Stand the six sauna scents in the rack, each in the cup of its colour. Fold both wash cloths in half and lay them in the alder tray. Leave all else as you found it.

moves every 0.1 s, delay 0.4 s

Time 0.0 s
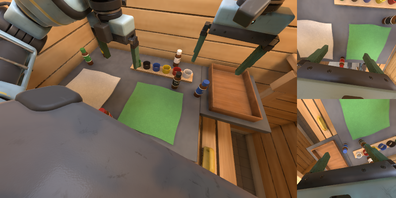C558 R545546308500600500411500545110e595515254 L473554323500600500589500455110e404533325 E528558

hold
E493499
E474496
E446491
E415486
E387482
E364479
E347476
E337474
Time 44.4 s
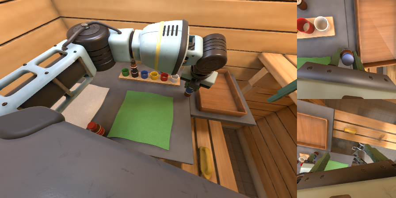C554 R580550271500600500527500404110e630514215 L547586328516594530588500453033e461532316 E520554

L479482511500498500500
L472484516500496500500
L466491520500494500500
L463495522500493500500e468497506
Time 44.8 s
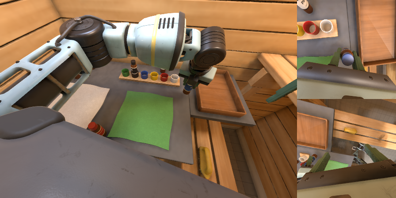C554 R580550271500600500527500404110e630514215 L543581330516594530588500453033e459529317 E520554

L463497524500493500500e468497503
L463498524500493500500e469499503
L463496524500492500500e469497501
L462502523499492501500
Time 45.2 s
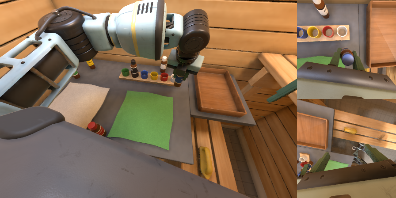C554 R580550271500600501527501404110e630514215 L531575337514594531591500459033e448527319 E520554

L463496524500493500500
L463499523500493500500
L464498523501493500500
L469503522500494501500
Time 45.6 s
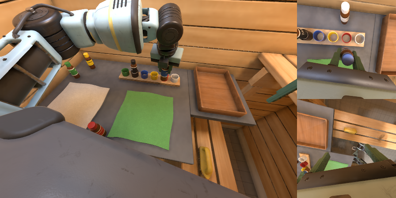C554 R580550271500600500527500404110e630515215 L514575347510594532595500470033e434526320 E520554

L475507520500496501500e485502498
L482510517500498500500e488502498
L488509512
L493508508
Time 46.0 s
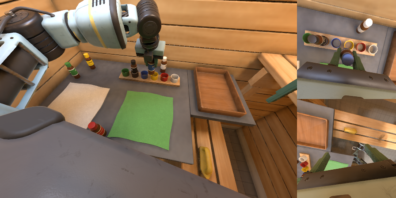C554 R580550271500600500527500404110e630514215 L498575358507594533598500480033e420528319 E520554

L496505505
L499502503
hold
hold
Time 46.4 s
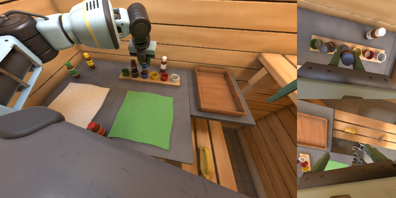C554 R580550271500600501527500404110e630514215 L492579363506594533598500482033e416529319 E520554

L500500499
hold
L499500499
L499501499
L499503499
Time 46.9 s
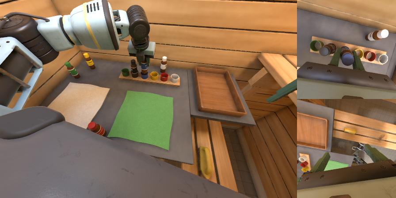C554 R580550271500600500527500404110e630514215 L491579364506594533598500482033e416530319 E520554

L499504499
L499505499
L500505500
L500505500
